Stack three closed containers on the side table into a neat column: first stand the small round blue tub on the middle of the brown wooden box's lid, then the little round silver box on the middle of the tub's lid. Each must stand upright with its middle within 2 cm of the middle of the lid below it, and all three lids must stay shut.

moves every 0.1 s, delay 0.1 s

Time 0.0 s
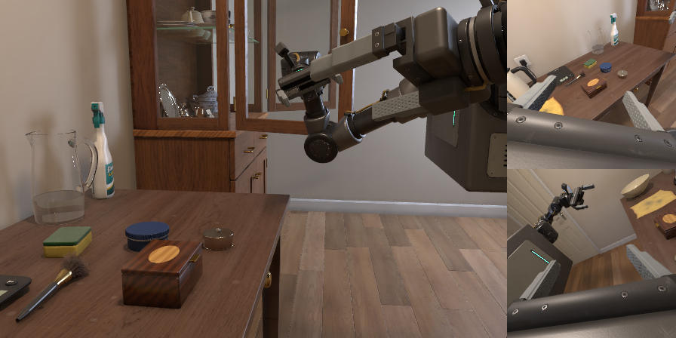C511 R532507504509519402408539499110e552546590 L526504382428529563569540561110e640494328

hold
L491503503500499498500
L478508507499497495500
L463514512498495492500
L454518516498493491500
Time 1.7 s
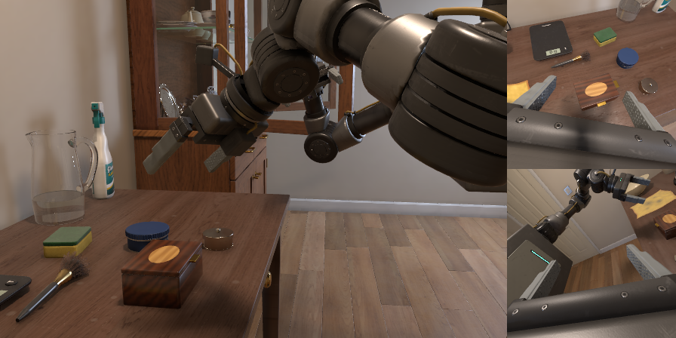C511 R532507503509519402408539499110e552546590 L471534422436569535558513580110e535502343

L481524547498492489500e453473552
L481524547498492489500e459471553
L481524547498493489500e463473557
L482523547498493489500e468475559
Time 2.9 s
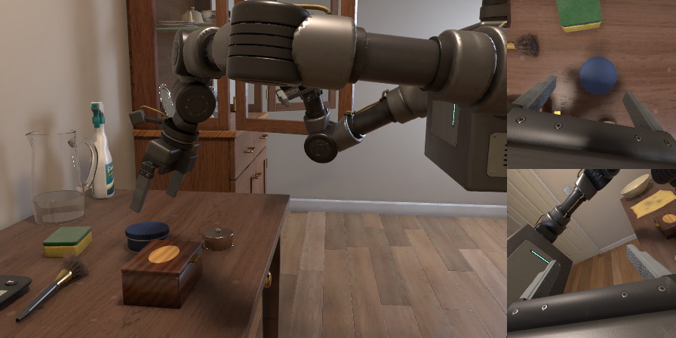C511 R532507504509519402408539499110e552546590 L451559472463592515537500593110e505490408

L499501502
hold
hold
L496511504
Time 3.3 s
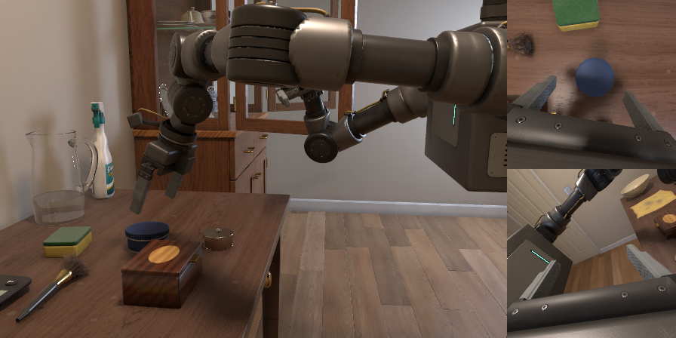C511 R532507503509519402408539499110e552546590 L451560472463592514537500593110e505490409

L493522507
L492530509
L491529507
L492526506
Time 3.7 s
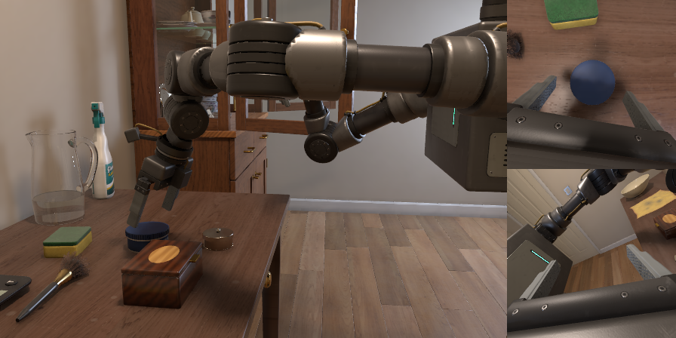C511 R532507504509519402408539499110e552546590 L448570475463592514537500593110e504496414

L493523504
L495519503
L496514502
L498508501
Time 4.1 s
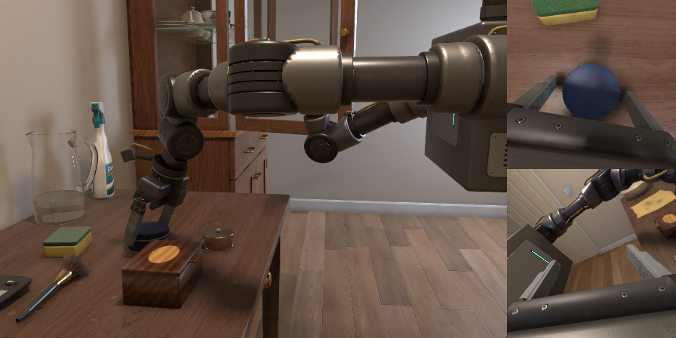C511 R532507504509519402408539499110e552546590 L446577476463592514537500593110e504500416

hold
hold
hold
L500499499500500500467
hold
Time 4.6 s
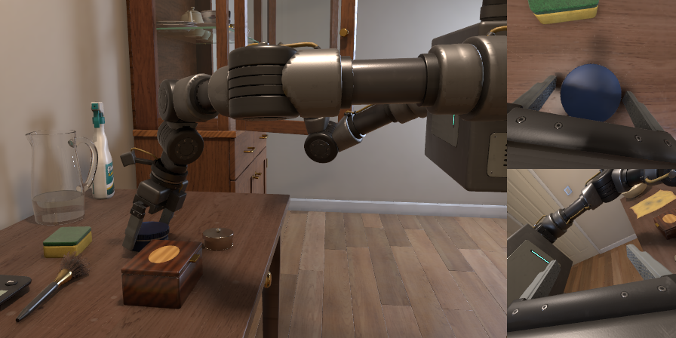C511 R532507504509519402408539499110e552546590 L445578477463592515537500593110e504502417

L500500500
hold
hold
hold
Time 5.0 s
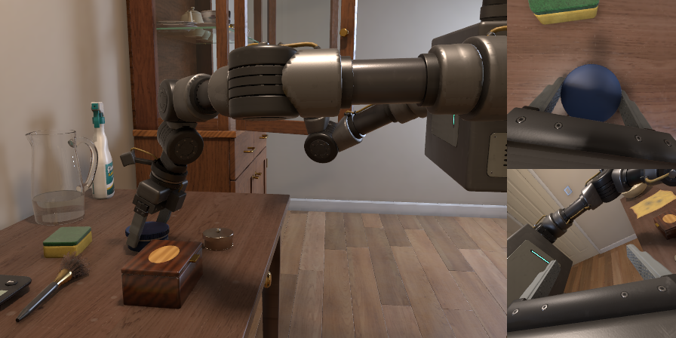C511 R532507504509519402408539499110e552546590 L445578477463592515537500593084e504502417

hold
L500500500500500500492
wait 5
L500485499
L501470498500499500500
L503454492501497500500
L507449483500496500500
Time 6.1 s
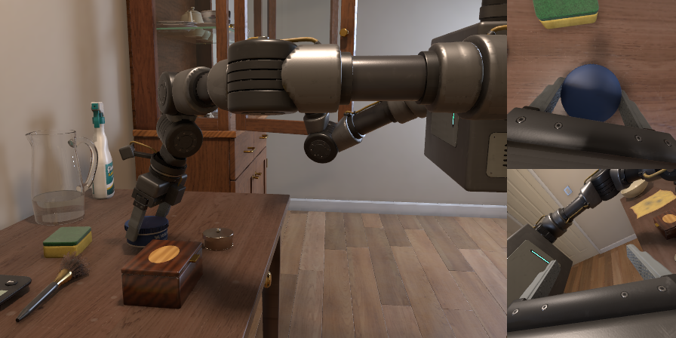C511 R532507504509519402408539499110e552546590 L446571476463592514536500593084e504496415

L511453470500494500500e504465471
L514463459500492500500e507464462
L518477449500491500500e510469453
L520487444500491499500e512478450
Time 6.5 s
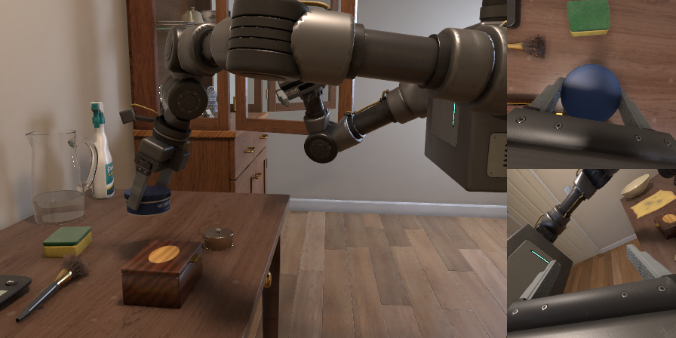C511 R532507504509519402408539499110e552546590 L450555463461591511528500596084e506483401

L521496442500492499500e514482451
L521501443500492499500e516488452
L519504448500492499500
L517507453500493500500
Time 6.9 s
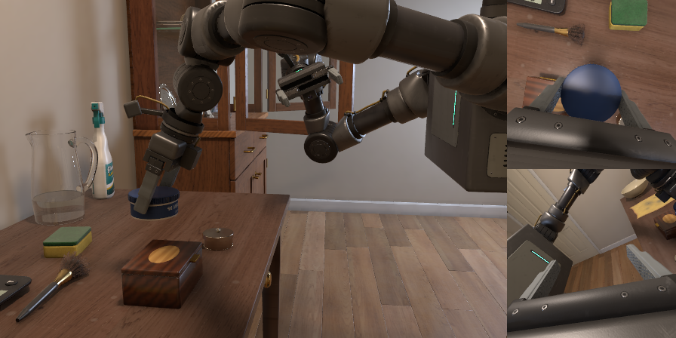C511 R532507504509519402408539499110e552546590 L458553441460591507516500599084e512478381

L513511465500495500500
L510515475
L505511488
L502504496
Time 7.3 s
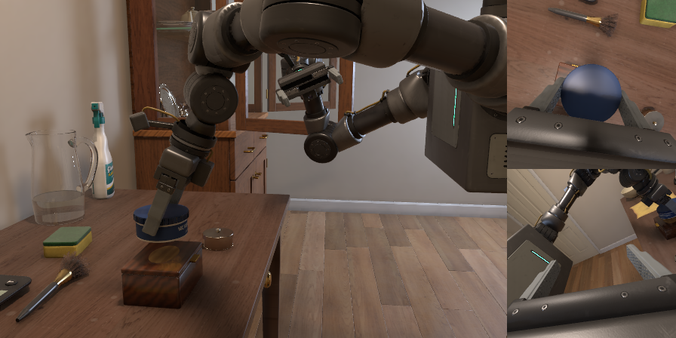C511 R532507503509519402408539499110e552546590 L463558428460592505511500599084e516482372

hold
hold
L500499500
hold
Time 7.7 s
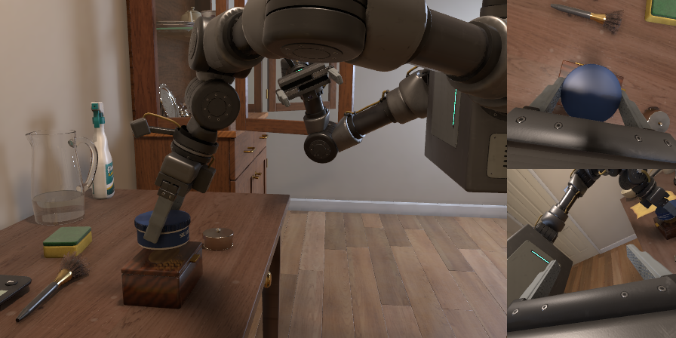C511 R532507504509519402408539499110e552546590 L463558428460592505511500599084e516482372

L500504500
L500511500
L500514500
L501513500
L501507500
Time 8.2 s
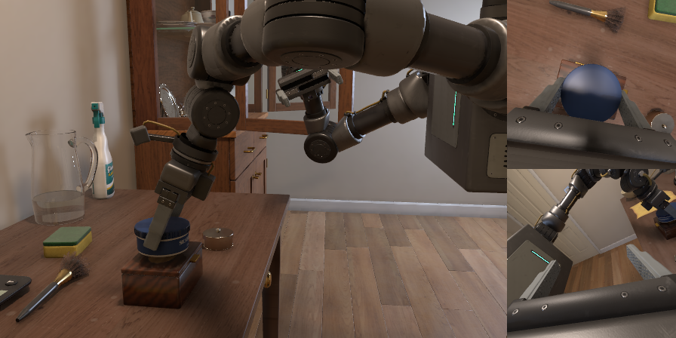C511 R532507504509519402408539499110e552546590 L463563428460592505511500599084e515485372

hold
L500500500
hold
hold
L500500500500499500526
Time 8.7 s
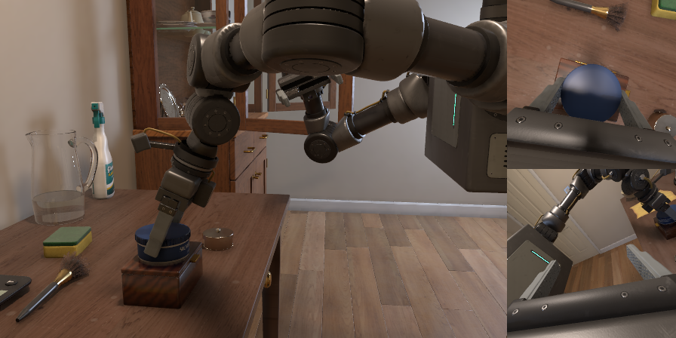C511 R532507504509519402408539499110e552546590 L463564428460592504511500599084e515485372

hold
L500500500500500500500
hold
hold
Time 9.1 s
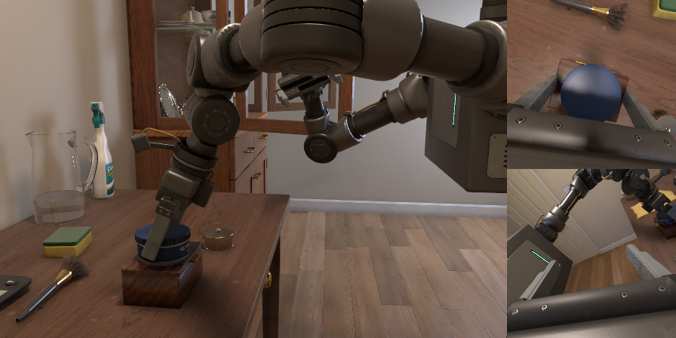C511 R532507504509519402408539499110e552546590 L463564428460592504510500599110e515485372

hold
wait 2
L501486502
L503471506e503478503
L509462517500503500500e503464512
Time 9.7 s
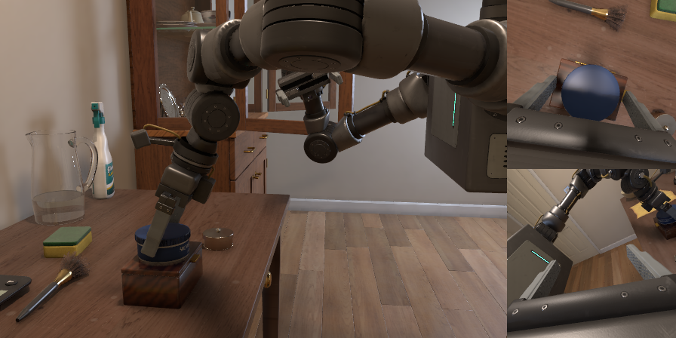C511 R532507503509519402408539499110e552546590 L463559429460592505510500599110e515482372

L515464528499507499500e501464519
L521473539499510498500e498473523
L524484546499511498500e496478529
L525493549500511498500e495479535
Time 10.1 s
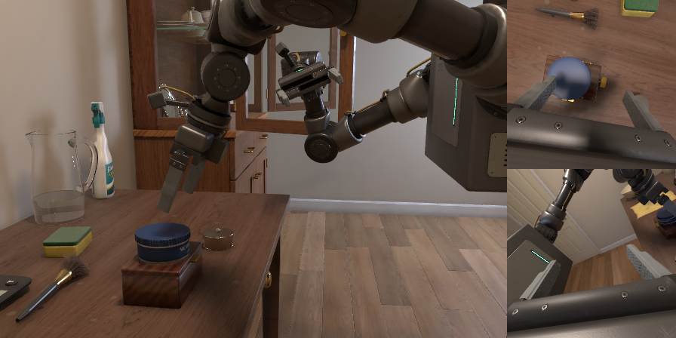C511 R532507504509519402408539499110e552546590 L469548440462592508520500598110e516472378

L525498550500511498500e494484536
L527503550500511498500
L526508549500512498500
L522516543500511499500
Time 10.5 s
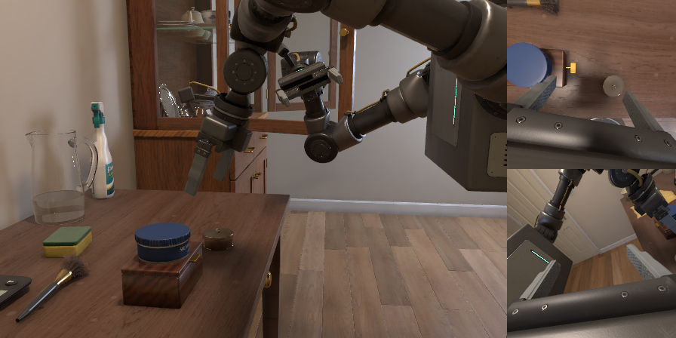C511 R532507504509519402408539499110e552546590 L481548462466593513537500593110e512466396

L518523535500510499500
L513527522500507499500
L507526512500504499500
L503517505
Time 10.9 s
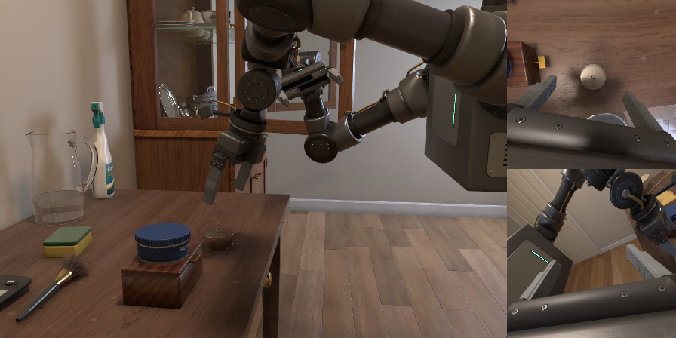C511 R532507504509519402408539499110e552546590 L486558473469594516546500589110e509472405

L501507501
L500501500
hold
hold
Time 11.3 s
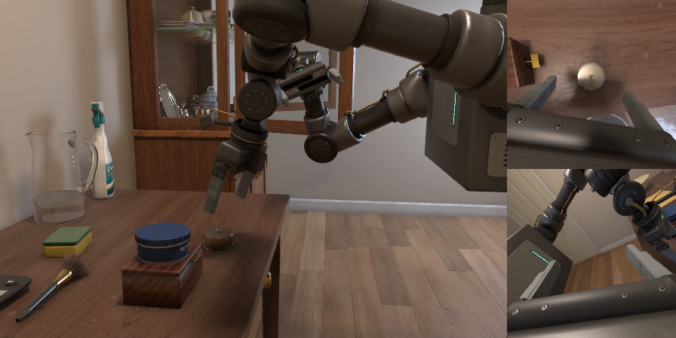C511 R532507504509519402408539499110e552546590 L486560473469594516546500589110e508474405

L497512501500500500485
L495523503
L493530504e495518508
L493530504e495520508
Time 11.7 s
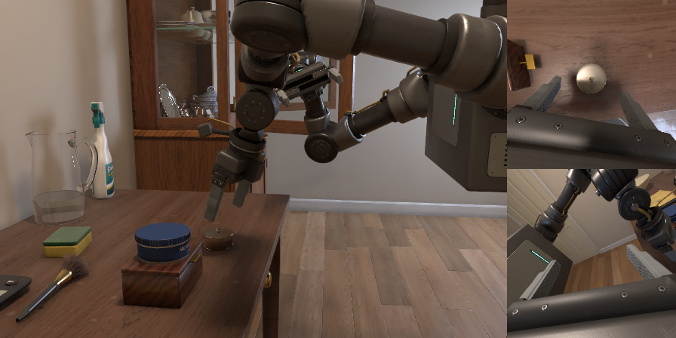C511 R532507504509519402408539499110e552546590 L485568474469594516546500589095e507479407

L494527504e496518506
L495523503e496518505
L495518502
L497514502
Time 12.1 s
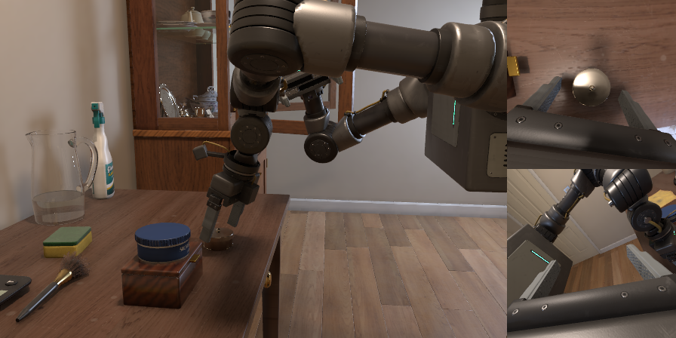C511 R532507504509519402408539499110e552546590 L482576475469594516546500589095e505484409

L498508501
hold
hold
hold
L500500500500500500460
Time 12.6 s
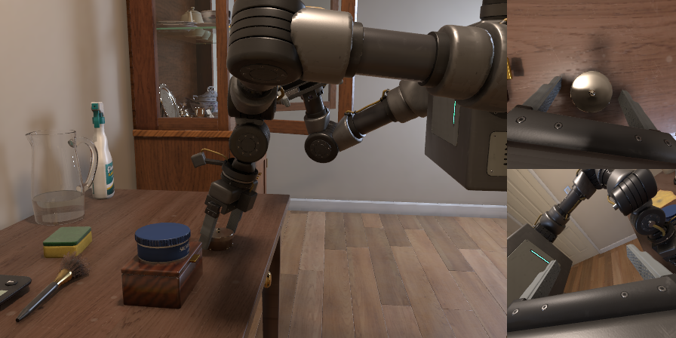C511 R532507504509519402408539499110e552546590 L482579476469594516546500589095e505487409

hold
hold
hold
hold
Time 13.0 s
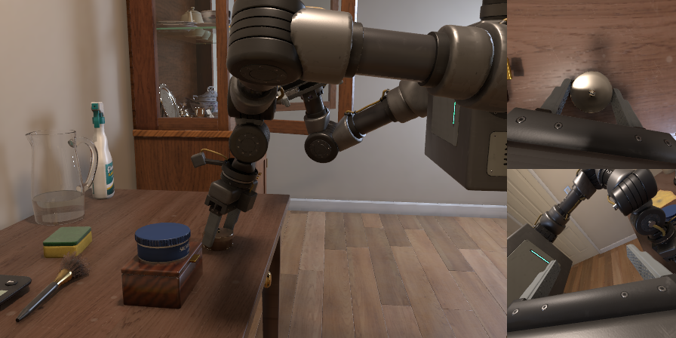C511 R532507504509519402408539499110e552546590 L482579476469594516546500589062e505487410

hold
hold
L501500499500500500492
hold
hold
L500500500
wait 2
L500486500
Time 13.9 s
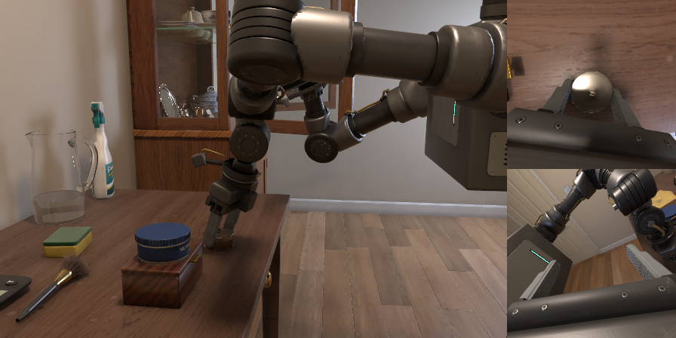C511 R532507504509519402408539499110e552546590 L482579476469594516546500589062e505487409

L499472499
L498456497500498500500
L498449494500496500500
L495446487500493500500e512460489
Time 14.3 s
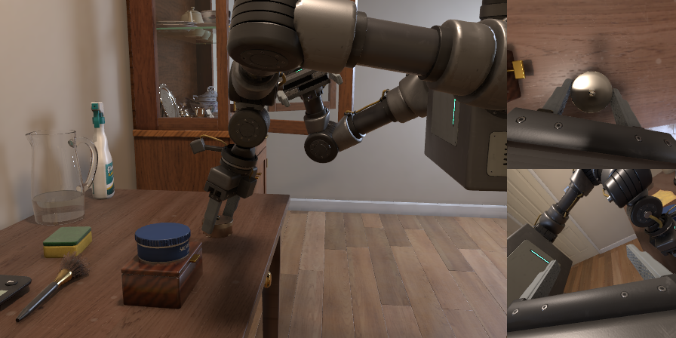C511 R532507504509519402408539499110e552546590 L481570475469594516546500589062e506481408

L493449479500491500500e513464485
L488455469500490500500e513471477
L485464460500490500500e512480470
L482478452500489500500e511489465
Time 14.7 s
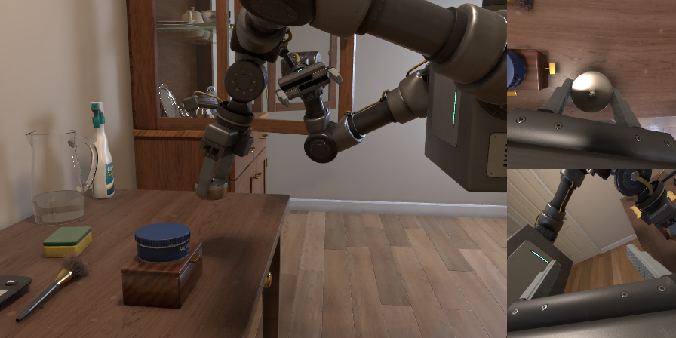C511 R532507504509519402408539499110e552546590 L479550467467594513536500593062e511467401

L481490448500490500500e510497463
L480497446500490500500
L480501447499490500500
L482504452499491500500
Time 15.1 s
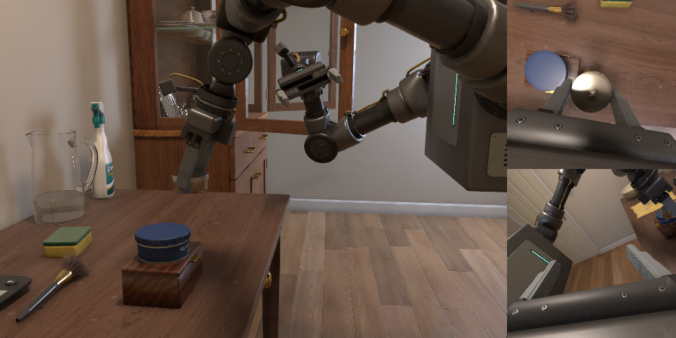C511 R532507504509519402408539499110e552546590 L470544445466594508520499598062e516466383

L485507458500492500500
L489511468500494500500
L492514478
L495510489
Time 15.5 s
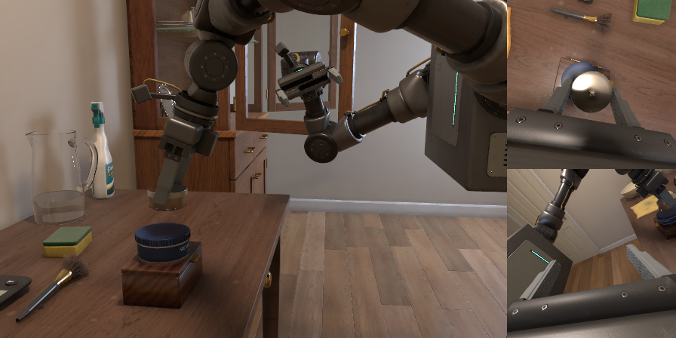C511 R532507503509519402408539499110e552546590 L465547429465594504511500599062e518470375

hold
hold
hold
hold
